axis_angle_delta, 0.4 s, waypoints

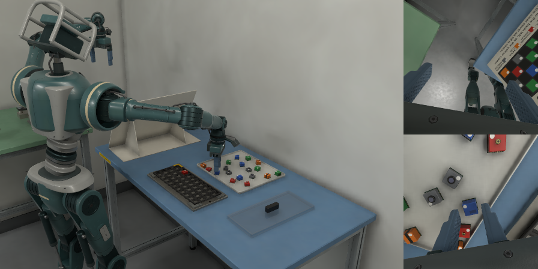R 443 -465 40, 0 0 -100, -94 -34 0, 32. L 479 251 408, 0 0 -100, 0 -100 0, 110. Base. Camera -972 -1333 910, 76 51 -40, 56 -83 0

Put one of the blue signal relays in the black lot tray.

right position: 0.0 0.1 -1.3; rotation: -0.33 -0.06 0.94 0.2
left position: 0.0 0.0 0.0
base: 0.0 0.0 0.0
